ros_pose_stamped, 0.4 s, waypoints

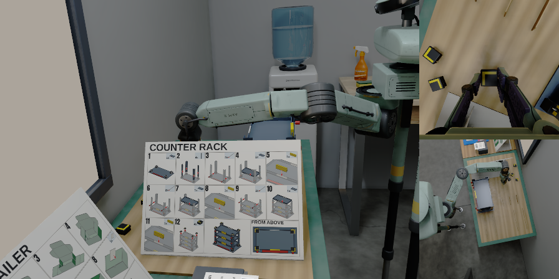R 817 223 79, 10 -19 -98, -91 -42 0, 33. Base. Camera 509 1315 627, 20 -92 -33, -98 -19 -7
pose: {position: {x: 0.8168, y: 0.2231, z: 0.0788}, orientation: {x: 0.839, y: -0.534, z: 0.092, w: 0.056}}
gripper: {position: 0.0327}
base: {forward: 0.0000, left: 0.0000, turn_left: 0.000}

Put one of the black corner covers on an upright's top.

pose: {position: {x: 0.7614, y: 0.2324, z: 0.1658}, orientation: {x: 0.927, y: -0.354, z: 0.104, w: 0.072}}
gripper: {position: 0.0007}
base: {forward: -0.0002, left: 0.0001, turn_left: 0.000}
